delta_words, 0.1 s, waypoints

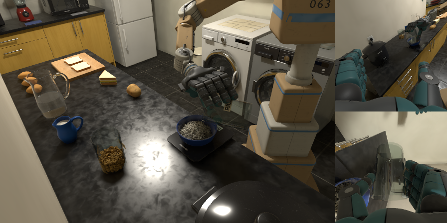R 135 445 615, 38 29 -88, -2 -95 -32, 84, tips 0 -60 180, 43 50 184, 14 50 184, -14 50 184, -43 50 184. L 579 322 416, -95 30 -4, 5 30 95, 156, tips 0 97 180, 43 -93 183, 14 -93 183, -14 -93 183, -43 -93 183. Camera 1538, -4 59 81, 100 7 0

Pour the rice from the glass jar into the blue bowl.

R left 29 up 8 near 34 tipnear 1 ccw 8 tipleft 18 close 14t500531496i500488499m500487499r500487499l500488499 L near 1 tipaway 0
